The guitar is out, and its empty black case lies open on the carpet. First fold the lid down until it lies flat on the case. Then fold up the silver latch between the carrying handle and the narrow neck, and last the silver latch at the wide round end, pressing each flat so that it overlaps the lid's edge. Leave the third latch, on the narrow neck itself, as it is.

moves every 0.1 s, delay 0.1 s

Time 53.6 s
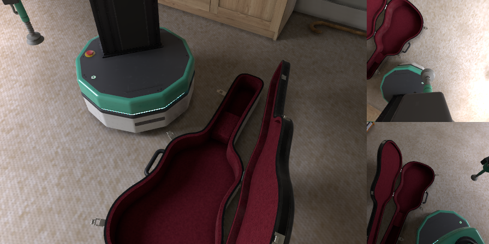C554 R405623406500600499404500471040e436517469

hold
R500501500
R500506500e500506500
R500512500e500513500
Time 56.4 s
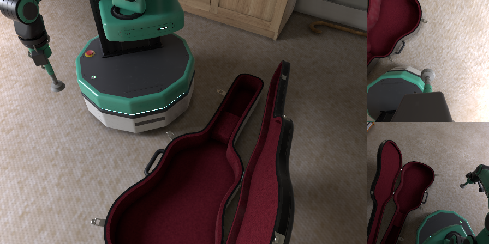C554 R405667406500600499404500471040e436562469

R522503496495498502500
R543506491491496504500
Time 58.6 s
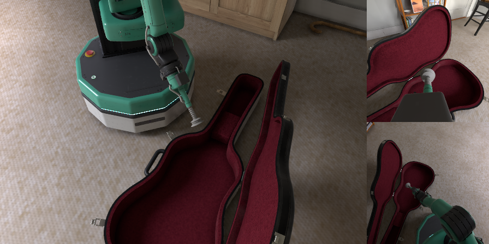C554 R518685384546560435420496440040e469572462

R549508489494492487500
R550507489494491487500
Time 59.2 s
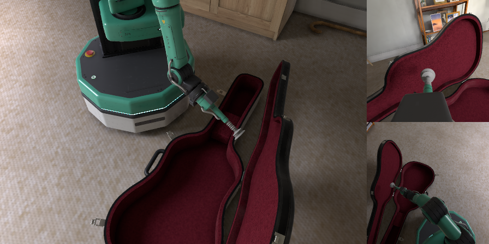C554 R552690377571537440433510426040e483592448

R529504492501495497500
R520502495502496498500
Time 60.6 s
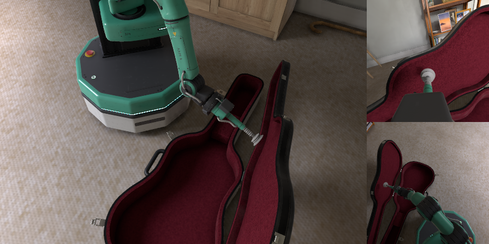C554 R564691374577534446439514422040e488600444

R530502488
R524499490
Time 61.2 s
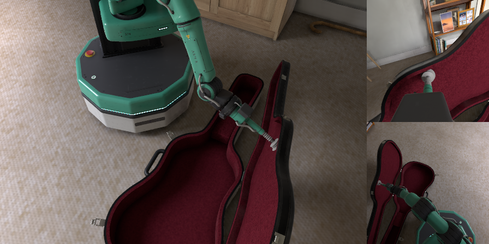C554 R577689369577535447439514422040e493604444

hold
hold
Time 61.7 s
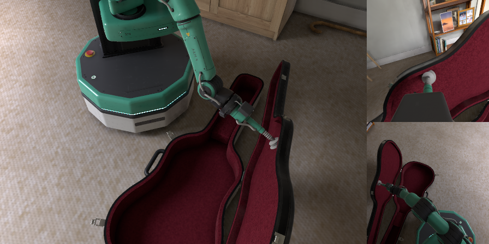C554 R577688369577535447439514422040e493603445

R479487507
R473487509
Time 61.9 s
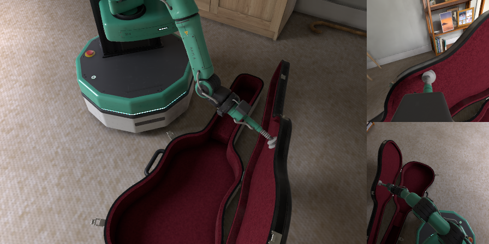C554 R574688370577535447439514422040e491601445

R468489511
R464491513
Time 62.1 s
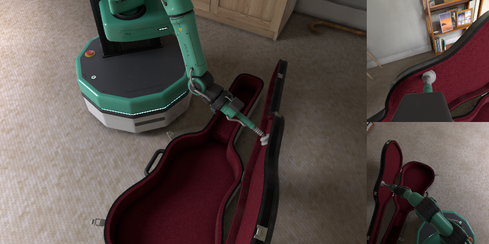C554 R568687373577536447439514422040e488597446

R459494515
R456497517
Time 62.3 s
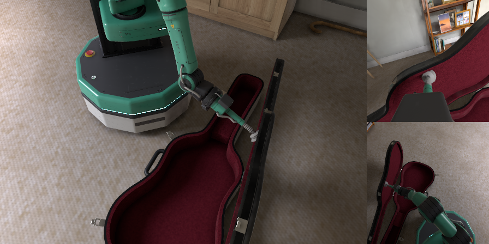C554 R560687376577535447439514422040e485594446

R455501518499499500500
R456507518500498501500
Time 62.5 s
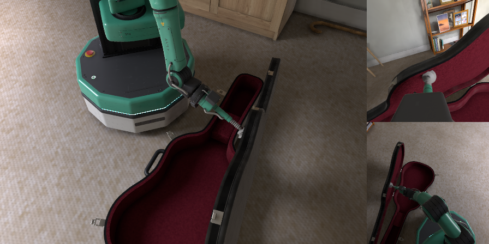C554 R551687379577535447439514422040e480592446

R457513518500497502500
R460520518501496504500
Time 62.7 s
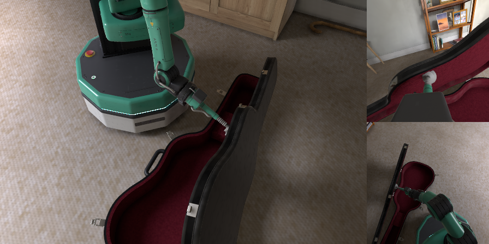C554 R541690383577536448441514421040e475591445

R461527518503494506500
R460532518504493509500
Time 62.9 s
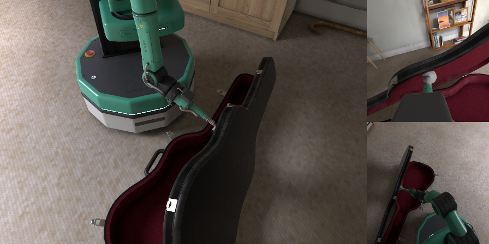C554 R532693386578538451443512419040e470592443

R460531517504492510500
R461529514504491510500
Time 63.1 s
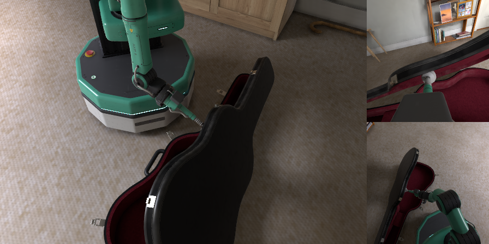C554 R523700390578544456447511416040e464593441

R462531513504491510500
R463533512504491511500
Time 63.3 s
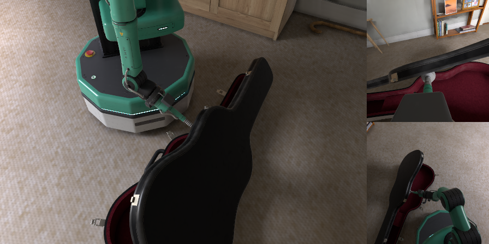C554 R515706393577551463452509413040e458595438

R465535511504491511500
R468537510504491510500
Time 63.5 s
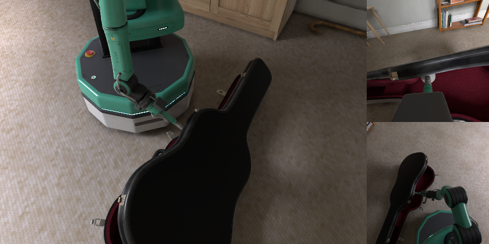C554 R506714395576558470458508410040e453597436

R471540510504492510500
R475542509503493509500
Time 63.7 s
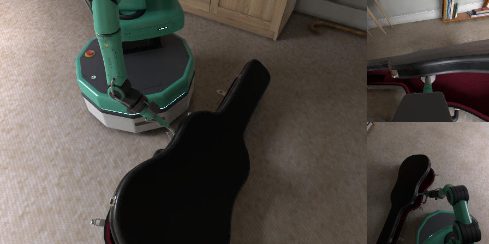C554 R499722398573564477464508407040e449601433

R478542507503494508500
R482540506502496506500
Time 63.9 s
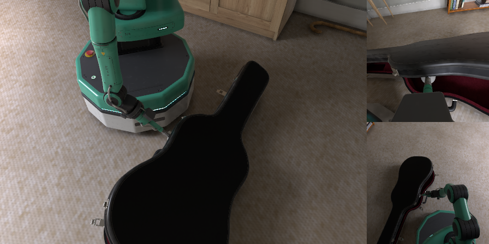C554 R494732400570570483469508405040e447607431

R486536504501497504500
R490530503
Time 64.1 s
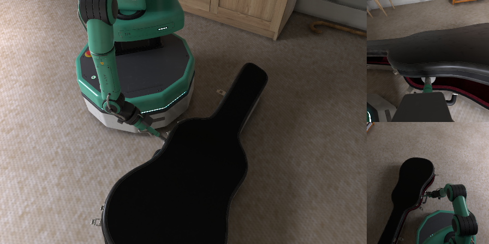C554 R490741401567573487472508404040e445614429

R493524502
R495518502
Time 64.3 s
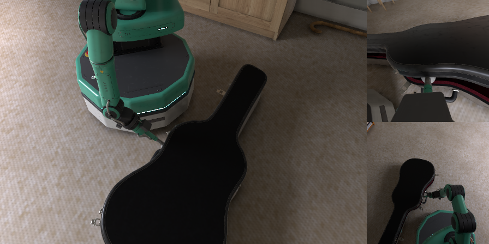C554 R487749402566574488473509404040e443621427

R496512501
R498505501
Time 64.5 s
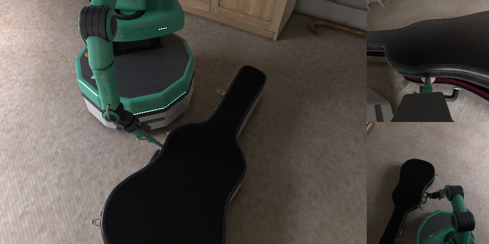C554 R487753402566574488473508404040e443625427

hold
R499498501
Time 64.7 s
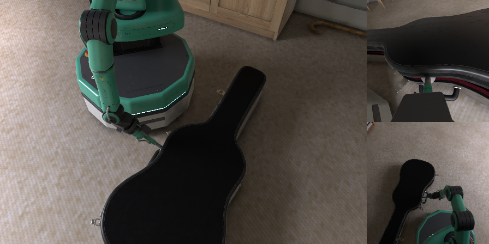C554 R486755402566574488473508404040e442627427

hold
R498498501500500501500
R493500502501500508500
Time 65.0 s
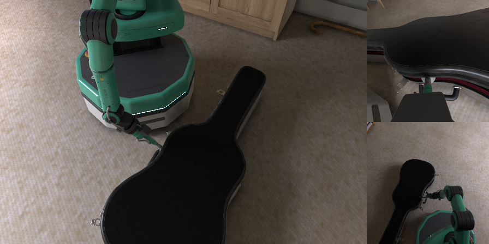C554 R486755402566574488473508404040e442627427

R488502504503500515500
R487504505504500517500
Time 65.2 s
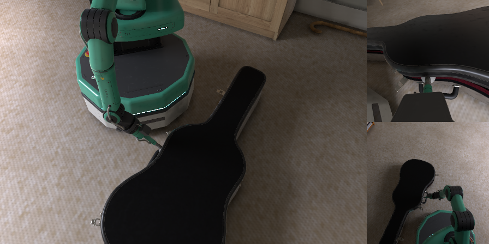C554 R485756402562578488472507404040e444625427

R488507505503500516500
R492507503502499511500
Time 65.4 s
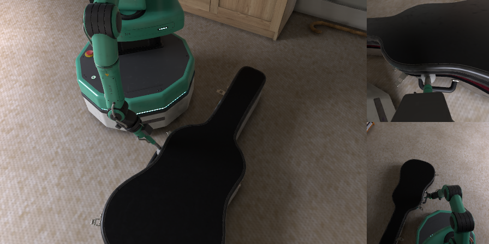C554 R482757403551585490471507404040e447621427

R495507502501499506500
R497507501
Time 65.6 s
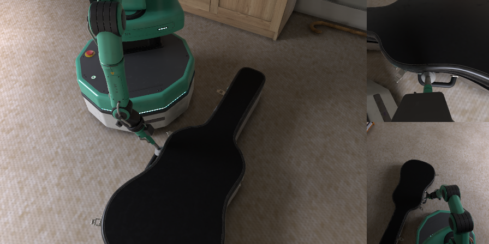C554 R480759404543590492471505404040e450620427

R499507501
R499506501
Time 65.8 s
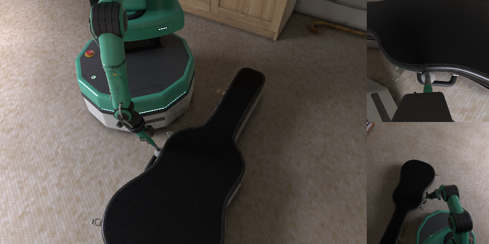C554 R480761404541591492471505404040e451622426

R499505501
R495504502
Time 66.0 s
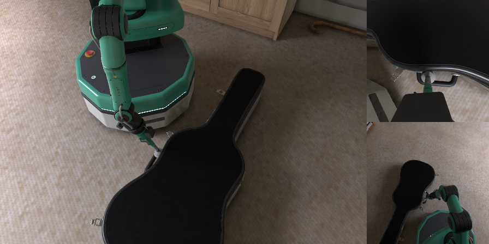C554 R480763404541591492471505404040e451624426

R490503506501500500500
R491501517505499499500
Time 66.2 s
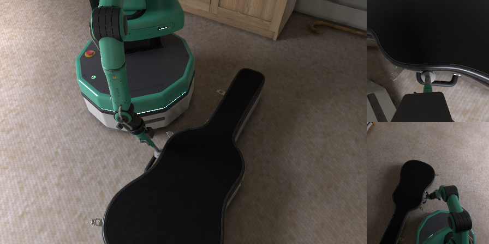C554 R479764404541591492471505404040e450625426

R496500527510498498500
R502501533514497498500
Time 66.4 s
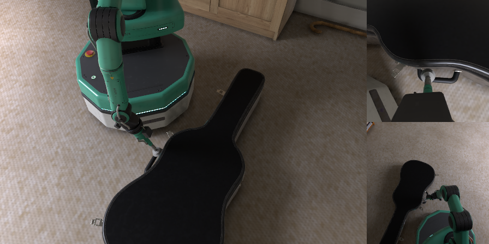C554 R477765407542591495472508404040e448625426

R506501534516497498500
R507500531514497498500
